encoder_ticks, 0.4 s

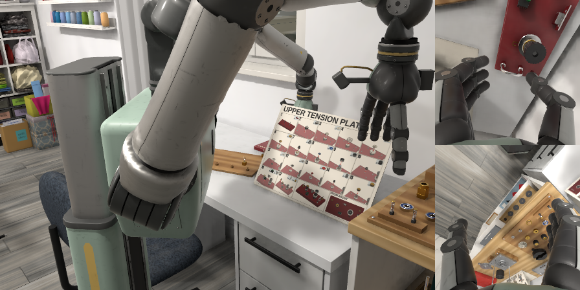R joints 155 18 -123 94 -84 59 60, 467 -131 376, 0 0 -100, 0 100 0, 126, tips 0 -75 145, 23 74 147, 0 74 147, -23 74 147. L joints -25 137 -31 85 -28 49 -11, 403 674 111, -4 -3 -100, 53 85 -5, 59, tips 0 39 145, 23 -36 146, 0 -38 146, -23 -37 147. Torso joints 565. Base. Camera 260 -788 629, -12 93 -35, 99 11 -4
3810,2255,647,3116,1092,2720,2729,126,0,-75,145,23,74,147,0,74,147,-23,74,147,1761,3611,1694,3011,1729,2606,1918,59,0,39,145,23,-36,146,0,-38,146,-23,-37,147,565,0,0,2048

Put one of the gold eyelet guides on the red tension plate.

3809,2255,647,3115,1093,2719,2729,126,0,-75,145,23,74,147,0,74,147,-23,74,147,1885,3584,1624,3078,1674,2567,2040,42,0,29,145,23,-28,146,0,-29,146,-23,-28,147,565,0,0,2048
